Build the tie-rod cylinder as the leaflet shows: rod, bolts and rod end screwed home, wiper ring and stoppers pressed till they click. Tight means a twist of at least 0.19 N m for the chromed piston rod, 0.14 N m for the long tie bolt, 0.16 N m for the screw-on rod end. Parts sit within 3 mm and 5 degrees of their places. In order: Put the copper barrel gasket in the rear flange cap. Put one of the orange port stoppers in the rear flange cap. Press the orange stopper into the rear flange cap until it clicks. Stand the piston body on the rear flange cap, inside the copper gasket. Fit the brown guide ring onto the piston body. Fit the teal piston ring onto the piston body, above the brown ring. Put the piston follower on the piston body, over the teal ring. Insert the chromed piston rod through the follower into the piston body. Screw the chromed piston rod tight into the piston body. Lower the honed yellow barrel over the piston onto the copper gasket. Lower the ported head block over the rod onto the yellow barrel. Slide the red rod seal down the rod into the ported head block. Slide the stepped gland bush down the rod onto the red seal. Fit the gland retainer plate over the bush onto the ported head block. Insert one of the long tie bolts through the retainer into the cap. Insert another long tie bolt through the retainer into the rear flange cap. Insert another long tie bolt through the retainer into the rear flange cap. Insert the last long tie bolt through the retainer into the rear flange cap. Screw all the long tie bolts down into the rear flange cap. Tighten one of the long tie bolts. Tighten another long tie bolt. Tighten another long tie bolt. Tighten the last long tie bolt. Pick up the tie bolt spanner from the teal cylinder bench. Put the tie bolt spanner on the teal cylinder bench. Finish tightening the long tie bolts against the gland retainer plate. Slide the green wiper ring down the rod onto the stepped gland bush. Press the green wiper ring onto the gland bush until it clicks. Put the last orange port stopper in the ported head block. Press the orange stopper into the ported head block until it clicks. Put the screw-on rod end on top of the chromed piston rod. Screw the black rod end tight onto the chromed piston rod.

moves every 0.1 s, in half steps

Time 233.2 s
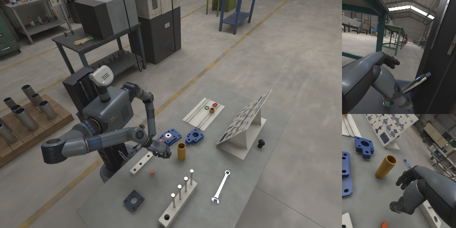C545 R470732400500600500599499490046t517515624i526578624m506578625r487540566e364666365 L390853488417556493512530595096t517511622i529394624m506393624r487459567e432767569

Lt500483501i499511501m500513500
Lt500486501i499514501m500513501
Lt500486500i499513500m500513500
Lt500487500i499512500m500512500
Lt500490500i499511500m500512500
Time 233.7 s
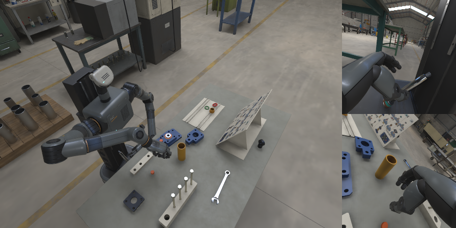C545 R470732400500600500599499490046t517515624i526578624m506578625r487540566e364666365 L390853488417556493512530595059t517488623i527414625m506413625r487459567e432767569

Lt500497500i499510500m500511500
Lt500498500i500505500m500505500
Lt500502500i500501500m500501500
Lt501494499i500503499m500503499r500500499
Lt500499500i500502500m500502500r500501500
Lt500493499i500504499m500504499r500500499
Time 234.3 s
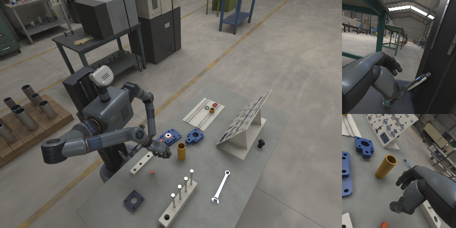C545 R470732400500600500599500490046t517515624i526578624m506578625r487540566e364666365 L390853488417556493512530595043t517482623i526423624m506423624r487459566e432767569

Lt500501500i500500501m500500501r500500501
hold
L492504500t500503501
L481508498
L473514497
L471516496
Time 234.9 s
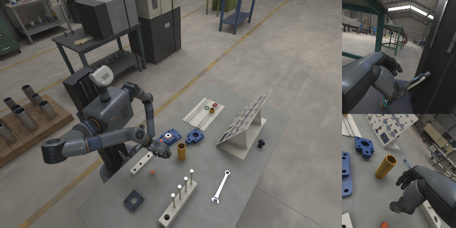C545 R470732400500600500599499490046t517515624i526578624m506578625r487540566e364666365 L386855488417556493512529595043t517483624i526424625m506423625r487459567e430769568

L468516494
L469516496
L469516496
L471514497502500500500
L475512499
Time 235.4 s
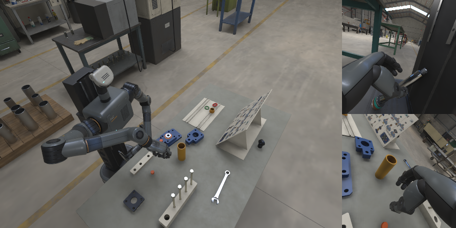C545 R470732400500600500599499490046t517515624i526578624m506578625r487540566e364666365 L378859486417556493512529595043t517483624i526424625m506423625r487459567e425772565

L480512500
L482514500
L481512498
L484512499
L484510499
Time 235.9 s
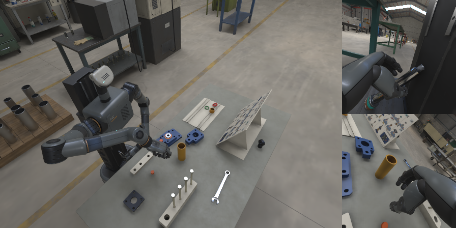C545 R470732400500600500599499490046t517515624i526578624m506578625r487540566e364666365 L373863486417556494512529595042t517483624i526424625m506423625r487459567e422774562

L488508500
L492506500
L496504499
hold
hold
Lt500497500i500504500m500503500
